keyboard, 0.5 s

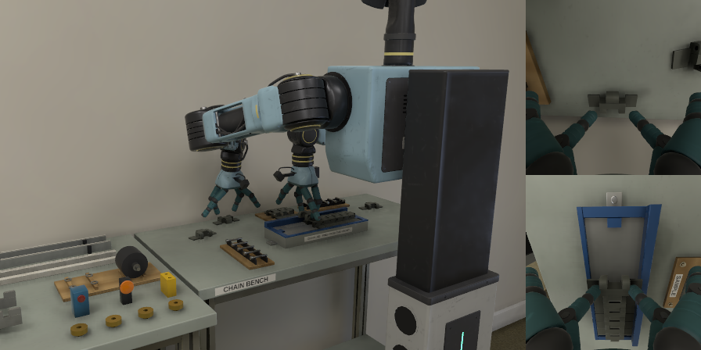R 113 407 1362, 2 100 0, -53 1 85, 112, tips 19 -92 115, 19 92 115, -19 28 133, -19 -25 133. L -100 442 1486, -6 99 10, -83 1 -56, 112, tips 19 92 115, 19 -91 115, -19 -30 131, -19 30 132. Base. Camera 483, 0 22 98, 100 -1 0

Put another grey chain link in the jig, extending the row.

R> a1 f2 s1
